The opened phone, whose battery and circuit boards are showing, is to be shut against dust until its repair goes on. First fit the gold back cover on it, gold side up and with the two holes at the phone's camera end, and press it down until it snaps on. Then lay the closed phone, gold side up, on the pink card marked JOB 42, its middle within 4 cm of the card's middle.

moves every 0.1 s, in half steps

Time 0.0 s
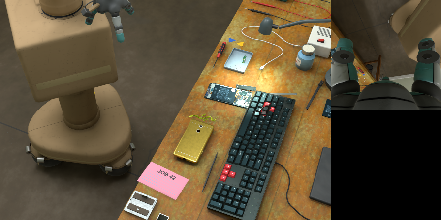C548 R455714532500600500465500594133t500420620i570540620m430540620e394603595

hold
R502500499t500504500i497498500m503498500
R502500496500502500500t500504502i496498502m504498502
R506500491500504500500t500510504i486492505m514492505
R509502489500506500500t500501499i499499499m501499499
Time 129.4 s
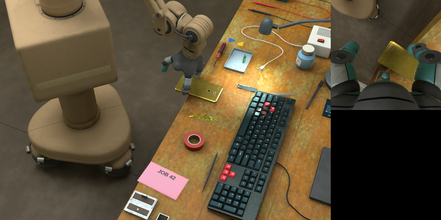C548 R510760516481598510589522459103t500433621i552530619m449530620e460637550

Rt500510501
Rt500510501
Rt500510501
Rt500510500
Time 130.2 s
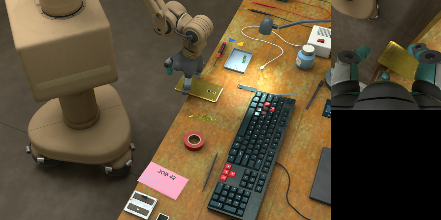C548 R510760516481598510589522459089t500454622i552530619m449530620e460637550

Rt500506500
Rt500507499
Rt500507499
Rt500506499
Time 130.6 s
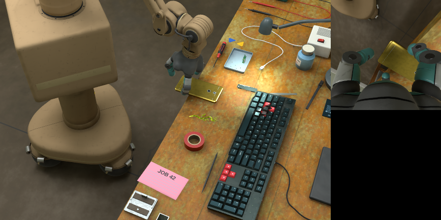C548 R510760516481598510589522459084t500462621i552530619m449530620e460637550

R500500500498498501500t500506499
Rt500506499
R498502501t500506499
R498504501t500506499
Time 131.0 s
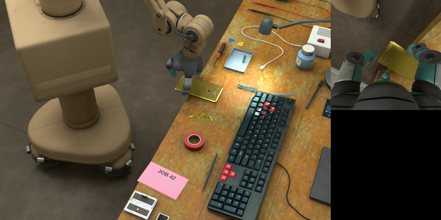C548 R510760516480598509589522460079t500469620i552530619m449530620e460637550

R498504501
R499504503500498500500
R499506503
R498508501
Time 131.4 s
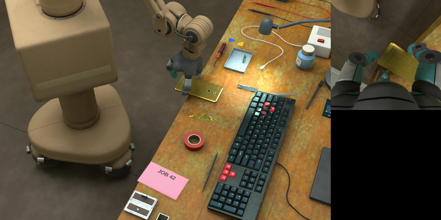C548 R509761516480598509589522460077t500472620i552530619m449530620e461638550

R500508500
R500508500
R500508500
R498510501
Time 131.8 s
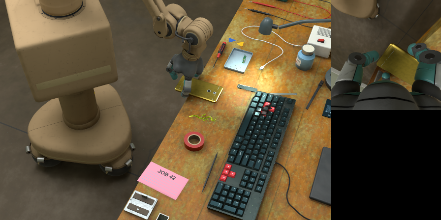C548 R509763516480598509589522460077t500472620i552530619m449530620e461639549

R498510501
R500510500
R500508500
R500506500
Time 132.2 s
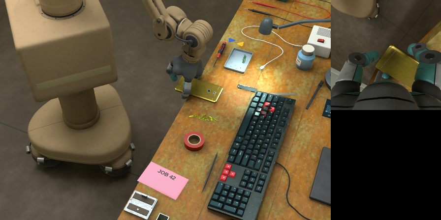C548 R509765516480598509589522460077t500472620i552530619m449530620e462640549

hold
R500502500
hold
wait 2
Ri496497500m504497500
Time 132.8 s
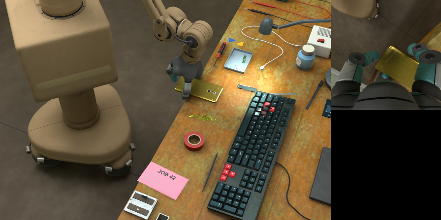C548 R509766516480598509589522460077t500472620i552530619m449530620e463641549

hold
Ri496497500m504497500
Ri496498500m504497500
Ri496498500m504497500
Ri496497500
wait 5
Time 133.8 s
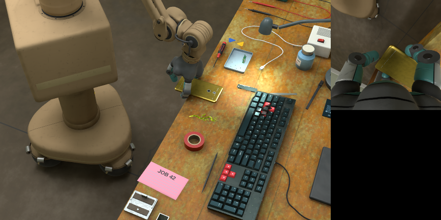C548 R509766516480598509589522460070t500472620i547527620m453527620e463641549

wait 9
Ri491495501m510494501
hold
Rm509495500
hold
hold
hold
hold
hold
hold
Rt500509500
hold
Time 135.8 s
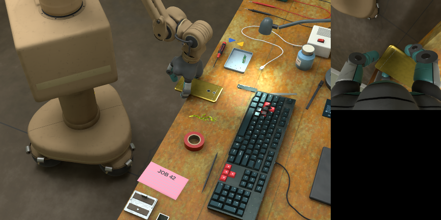C548 R509766516480598509589522460068t500474620i547527621m453527621e462641549

Rt500507500
hold
Rt500502499
Rt500503499
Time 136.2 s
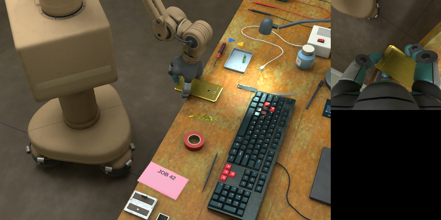C548 R509766516480598509589522460064t500480620i547527621m453527621e462641549

hold
hold
hold
Rt500500499
R500498500
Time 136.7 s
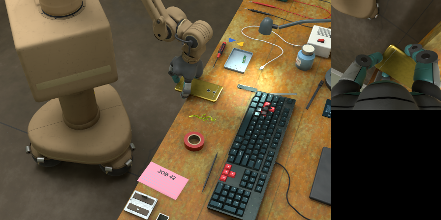C548 R509766516480598509589522460064t500481620i547527621m453527621e463641549

Rt500500498
hold
hold
R498498501t500501500
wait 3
Rt500500501i492496498m507496498
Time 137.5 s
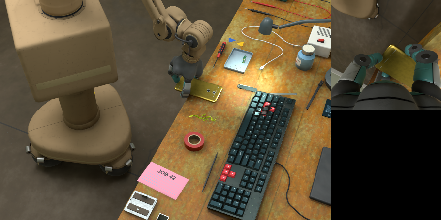C548 R509765516480598509589522460064t500481619i547527621m453527621e462640549

Rt500500502i489493500m511494500
hold
Rt500500502
hold
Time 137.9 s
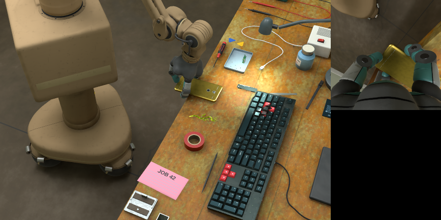C548 R509765516480598509589522460064t500481621i546527622m453527622e462640549

Rt500500499i489494499
Rt500500497
hold
hold
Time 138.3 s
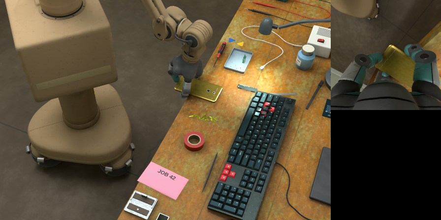C548 R509765516480598509589522460064t500481619i546527622m453527622e462640549

hold
Rt500500501
hold
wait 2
Rt500501500
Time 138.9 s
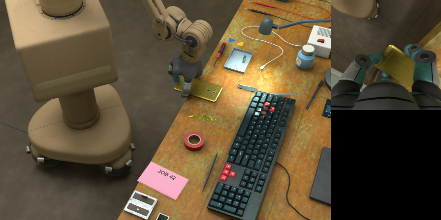C548 R509765516480598509589522460064t500481620i546527622m453527622e462640549

R502498499
R502498499499500498500
R502496499
R500494500498500497500
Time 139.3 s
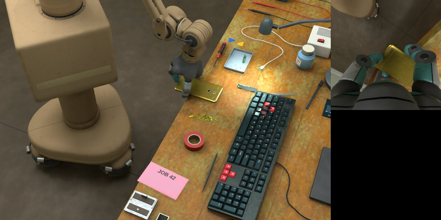C548 R510765516481598508589521460063t500481620i546527622m453527622e462640549

R500494500
R500494500
R502494499498500497500t500499500
hold
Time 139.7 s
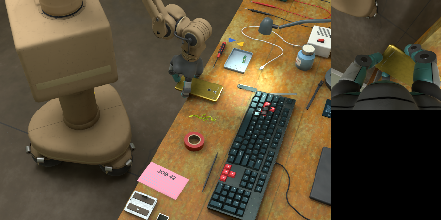C548 R510764516482598507590519460064t500481620i546527622m453527622e461639549

R500496500
R500496500501500497500
hold
R500496500
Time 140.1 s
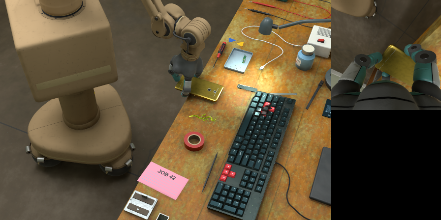C548 R510764516484598507590518460064t500480620i546527622m453527622e461638549

R502496499499500498500
hold
hold
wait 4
Rt500507500
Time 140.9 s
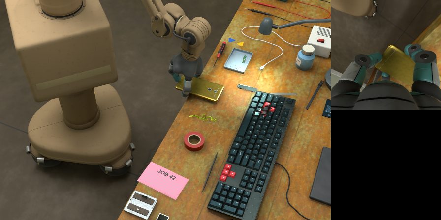C548 R510763516484598507590517460064t500480620i546527622m453527622e461638550

Rt500511498
hold
Rt500512495
Rt500508496
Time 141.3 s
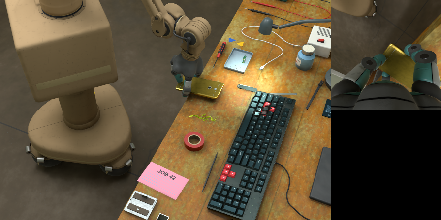C548 R510763516484598507590517460059t500488619i546527622m453527622e461638550

Rt500503497
hold
hold
hold
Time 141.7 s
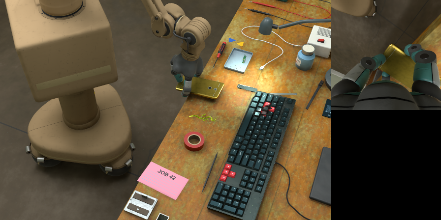C548 R510763516484598507590517460059t500488619i546527622m453527622e461638550

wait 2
R498496501
R500492500
R500490500
R499488498
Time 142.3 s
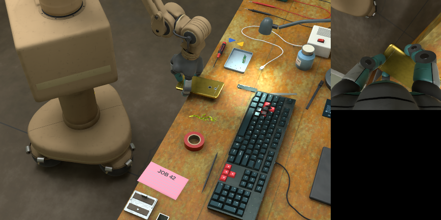C548 R510762516484598507590517460059t500488619i546527622m453527622e460637550

R498488497
R498486494
R500484490
R501484487
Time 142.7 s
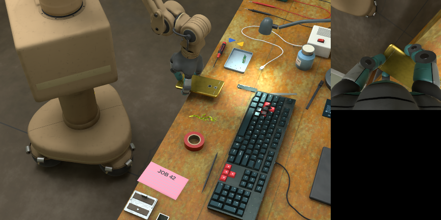C548 R510760515484598507590518460059t500488619i546527622m453527622e459636550

R500484486
R500484483
R501484480
R503486476
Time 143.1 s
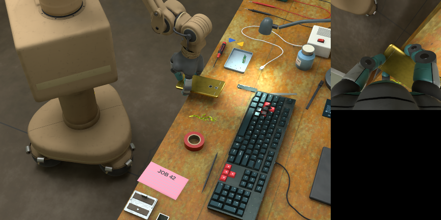C548 R510757511484598507590518460059t500488619i546527622m453527622e458635549

R501488473
R501490470
R500492468
R501496466
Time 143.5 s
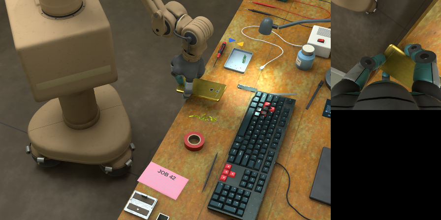C548 R511755505484598507590518460059t500488619i546527622m453527622e457636547

R500498461
R500498461
R500498461498502501500
R496498459
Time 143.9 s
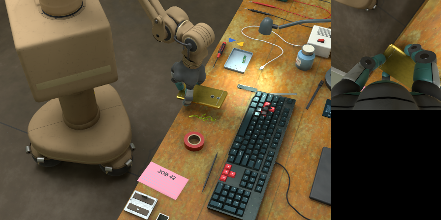C548 R511755497483598507590518460059t500488619i546527622m453527622e457638544

R495498457
R495498457500500500500
R494498456
R493498454500502500500
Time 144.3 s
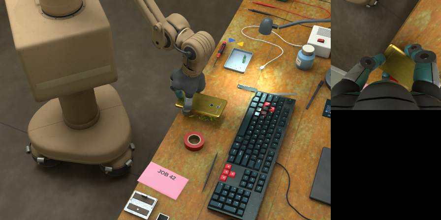C548 R510755488483598507589519459059t500488619i546527622m453527622e456641540

R490498454500502500500
R487500453
R486498454500502500500
R483498454
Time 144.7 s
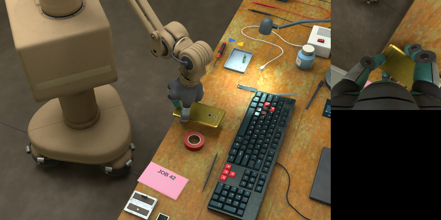C548 R507755479482598508589519458059t500488619i546527622m453527622e455644535

R481498455
R481498455500500500500
R481498455499502503500
R480498453
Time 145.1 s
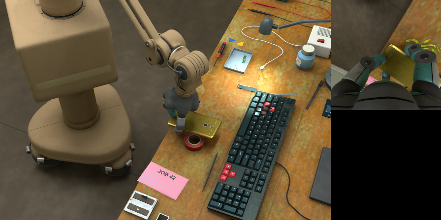C548 R504755469481598509588520457059t500488619i546527622m453527622e453648531

R478498454
R479498456500502500500
R479500456
R482500456500502500500
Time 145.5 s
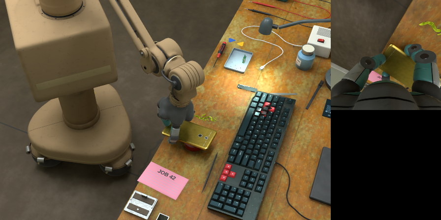C548 R499755460481598509587521456059t500488619i546527622m453527622e451651526

R481498455
R481498458501502502500
R481498458
R482500459
